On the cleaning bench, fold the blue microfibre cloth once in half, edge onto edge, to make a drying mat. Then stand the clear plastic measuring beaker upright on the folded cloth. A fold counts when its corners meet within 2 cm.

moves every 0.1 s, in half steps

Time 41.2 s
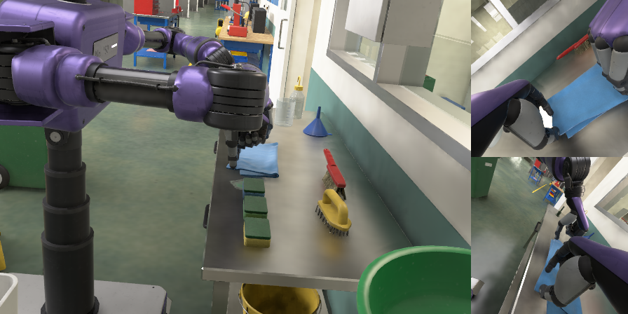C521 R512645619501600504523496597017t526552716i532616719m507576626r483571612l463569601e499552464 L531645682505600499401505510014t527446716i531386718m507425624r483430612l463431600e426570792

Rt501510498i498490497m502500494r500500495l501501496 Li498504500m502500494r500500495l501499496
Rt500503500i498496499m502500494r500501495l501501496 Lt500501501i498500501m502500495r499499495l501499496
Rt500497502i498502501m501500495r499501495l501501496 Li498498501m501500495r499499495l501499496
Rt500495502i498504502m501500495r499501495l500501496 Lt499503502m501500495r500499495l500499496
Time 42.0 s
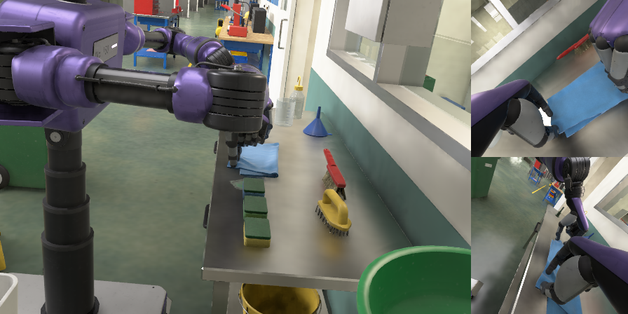C521 R512645619501600505523495597010t527559716i528612719m511577614r483572602l462572592e499553463 L531645682505600499401505510013t527443717i527385719m511423615r482428603l462429593e426571792

Rm500500507r500499505l501498505 Li499500500m500500507r500501505l501502505
R498508498m500500507r500499505l501498505 L498504500m500500507r500501505l501501505
Rm500500506r500499505l500499504 Lt500504501m500500506r500501504
Rm500500505l500500503 Li500501500r500500504l500501503
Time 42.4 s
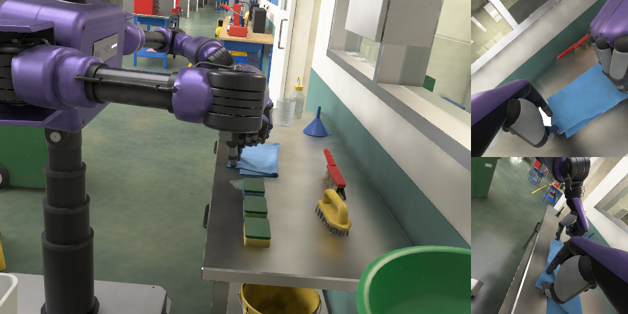C521 R512645619501600505523495597009t527559716i527614719m511576622r483571609l463569599e499553463 L531645682505600499401505510013t527443717i526384719m511424623r483429610l463431599e426571792

Rm500500504r500500503l500500502 Lm499500503r500500503
Rt500495501l501500502 Ll500500502
Ri499500500m500501502r500500502 Lm500500502
Rt500496501i500499500l501500501 Lt500502501i500502500m500499502r500500501l501500501
R498508500t500503499i501492498m500501499r500500499l500500499 L498504500t500496499i501509499m500499500r500500499l501500499
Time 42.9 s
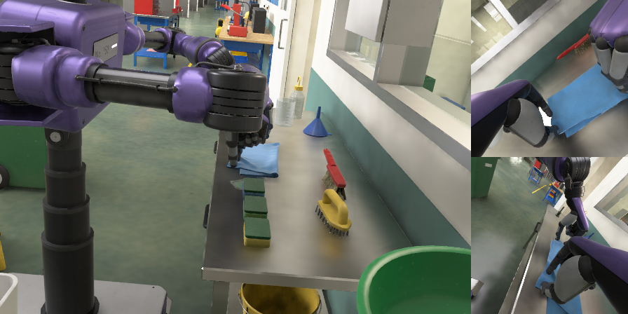C521 R512645619501600505523495597010t527559716i526614719m511576626r483571613l463569602e499553463 L531645682505600499401505510013t527444717i527384719m511424626r483429613l462431602e426571792

R498508502t500512497i502484496m500500495r499500495l500501496 L500504500t501487496i502517496m500499496r500499495l501499496
R499508504t501519495i503478494m500500494l501501496 L504504499t502479494i503523494m500500494r500500495
R499506506m500500494r500501495l501501496 L504502499t501483495i502517495m500500494r500499495l501499496
R497504506t501510497i501490497m500500495r500501495l501501496 L504500499t500489497m500500495r500499495l501499496
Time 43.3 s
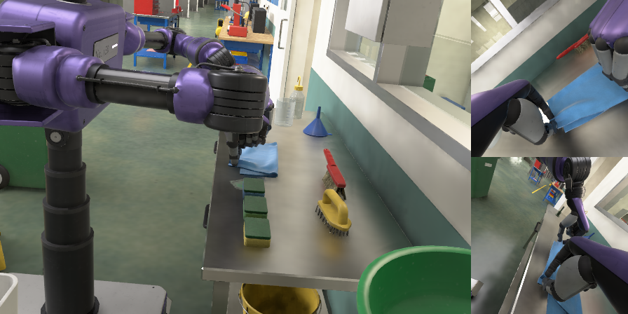C521 R513646620501600505523495597000t527570713i529598716m512576620r482571607l463570597e499553464 L532646682505600499401505510000t528430713i529401716m511424621r483429608l463430597e427571792

R497506506t501511497i502489497m500500495r500501495l501501496 L504500499t500489497i501510497m500500495r500499495l501499496
R497506506m500500495r500501495l500501496 L504502501i501511497m500500495r499499495l500499496
R499506506t501512496i502487496m500500495r500501495l500501496 L504502501t501488497i502513496m500500495r499499495l500499496
Rt501513496m499501496l500501496 L504502501t501487496m500499495r499499496l500499496
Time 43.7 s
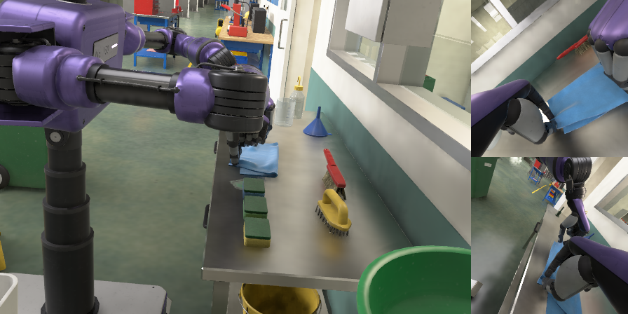C521 R513646621501600505523495597000t528571714i529598716m512577614r483573601l462572592e500553465 L533646682505600499401505511000t528429714i528401717m512423614r483427601l462428592e427571792

R497506506i502487496m499502497r499502497l500501497 L504504499i502514495m500499496r500498497l500499497
R497506506i502486496m500502497 L504504499t501486496i502515495m500498497
R497506506t501514496i502486495r499503499 L504504499r499498498
Ri502486495 Lr499498499
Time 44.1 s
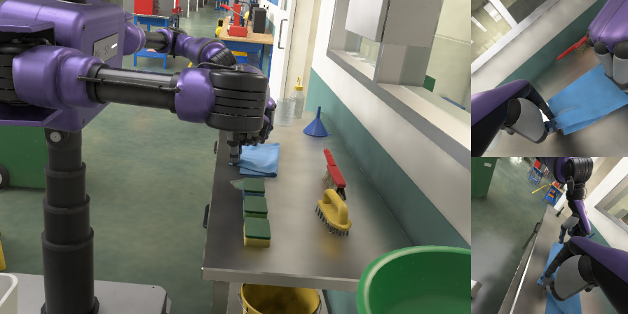C521 R513646622501600505523495597000t527570714i529597717m512579610r482574598l461573589e500553466 L534646682505600499401505511000t528428714i528401717m512421610r483426598l462427589e428571791

Rt501516495i502485495 Lt501486495i503516494
hold
Rr500500499
Rt502516495i503484494
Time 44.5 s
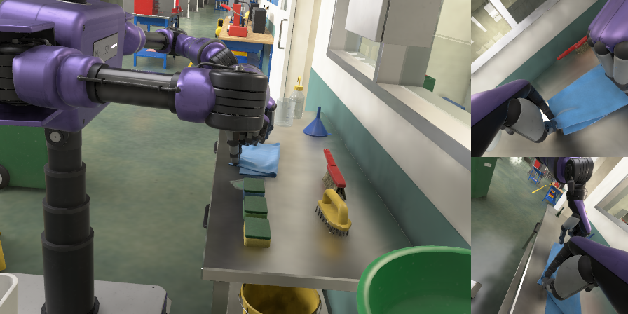C521 R513646622501600505523495597000t527571715i528598717m512579609r482575598l461573589e500553466 L534646682505600499401505511000t528428715i529400717m512421610r482425598l461427589e428571791

Lt501486495
hold
hold
Rt501516494i502483494
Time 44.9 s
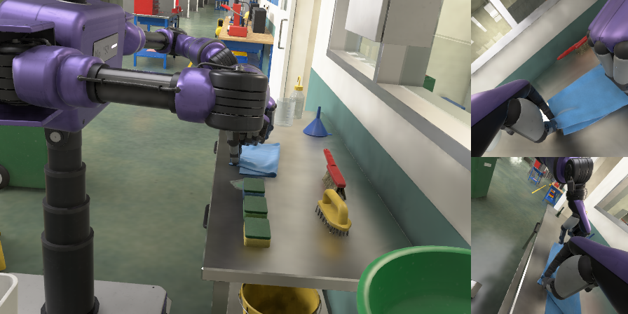C521 R513646622501600505523495597000t527572715i529598718m512579609r482575598l461573589e500553466 L534646682505600499401506511000t528428715i529400717m512421610r482425598l461427589e428571791

hold
Ri503483494
hold
hold
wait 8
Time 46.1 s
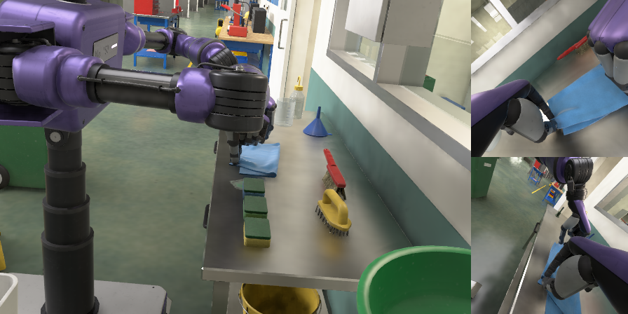C521 R513646622501600505523495597000t527572715i529598718m512579609r482575598l461573589e500554466 L534646682505600499401506511000t528428715i529400717m512421610r482425598l461427589e428571791

hold
hold
hold
hold
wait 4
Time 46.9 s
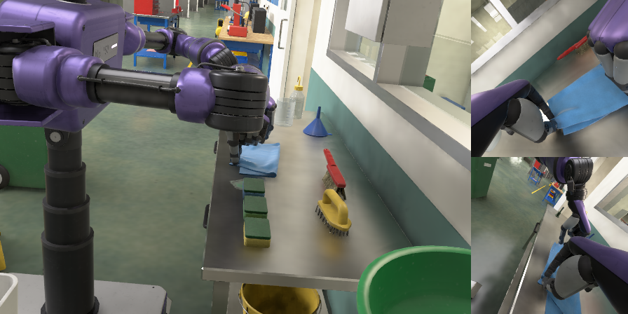C521 R513646622502600505523495597000t527572715i529598718m512579609r482575598l461573589e500554466 L534646682505600499401506511000t528428715i529400717m512421610r482425598l461427589e428571791

hold
hold
hold
R498492500 L498494500
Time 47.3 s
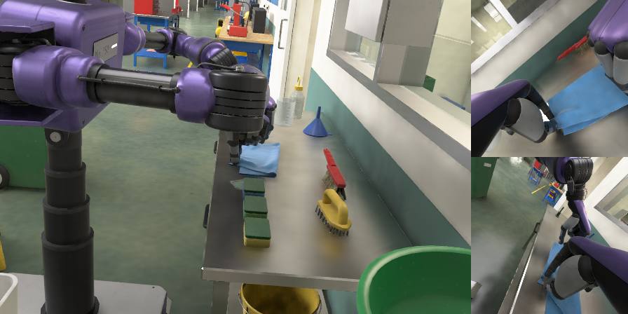C521 R513646622501600505523495597000t527572715i529599718m512579609r482575598l461573589e500554466 L534646682505600499401505510000t528428715i529400717m512421610r482425598l461427589e428571791

R502478500 L498482500
R508458499 L496466499
R514444498 L495456495
R520438497e498476496 L493452495
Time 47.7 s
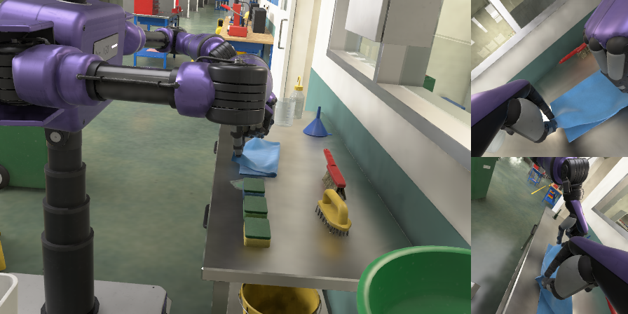C521 R516636622502600505523494597000t527572715i529599718m512579609r482575598l461573589e500550465 L534639681506600499401506510000t528428715i529400717m512421610r482425598l461427589e429570791

R522444495 L493454495
R520452497 L494458497
R516462498 L491468495
R510478499 L496480497
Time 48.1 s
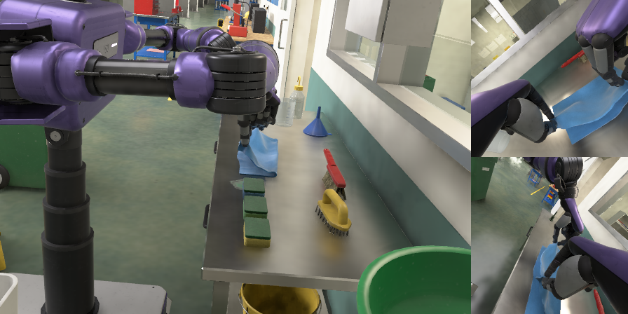C521 R521627621501600505523495597000t527572715i529599718m512579609r482575598l461573589e499544465 L533631681506600499401506510000t528428715i529400717m512421610r482425598l461427589e429567791

hold
hold
hold
hold
hold
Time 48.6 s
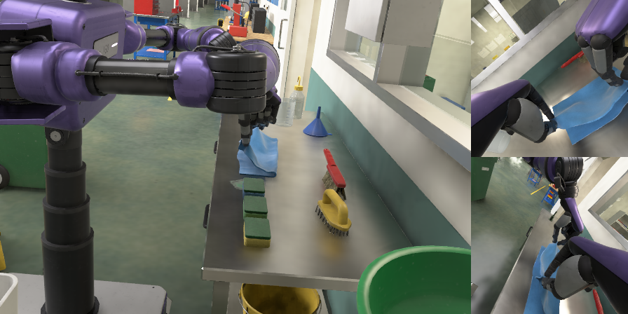C521 R521627621501600505523495597000t527572715i529599718m512579609r482575598l461573589e499544465 L533631681505600499401506510000t528428715i529400717m512421610r482425598l461427589e430567791

hold
Rt501516495
hold
hold
Ri503481493
Rt501516494i503480493
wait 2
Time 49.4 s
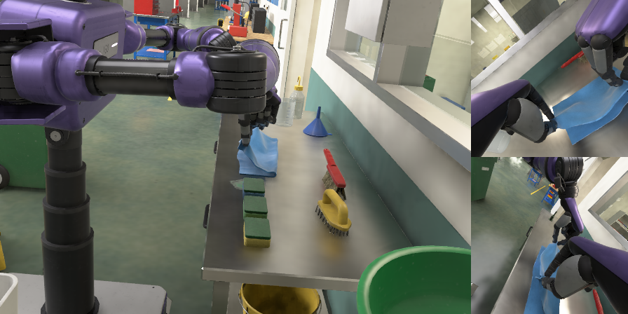C521 R521627621501600505523495597000t527573715i529599718m512579609r482575598l461573589e499544465 L533631681505600499401506510000t528428715i529400717m512421610r482425598l461427589e430567791

hold
hold
hold
hold
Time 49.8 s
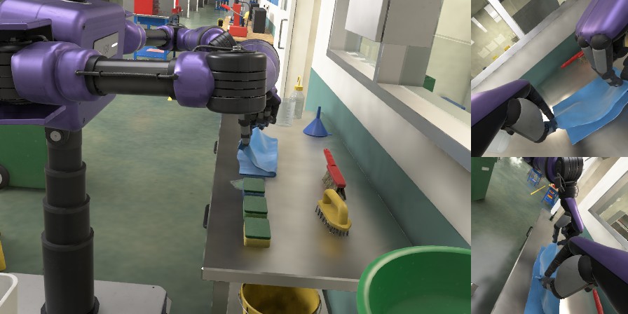C521 R521627621501600505523495597000t527573715i529599718m512579609r482575598l461573589e499544465 L533631681505600499401506510000t528428715i529400717m512421610r482425598l461427589e430567791

hold
hold
hold
hold
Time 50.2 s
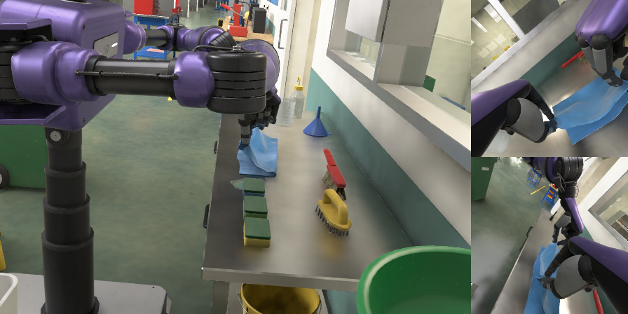C521 R521627621501600505523495597000t528573715i528599718m512579609r482575598l461573589e499544465 L533631681505600499401506510000t528428715i529400717m512421610r482425598l461427589e430567791

hold
hold
hold
hold
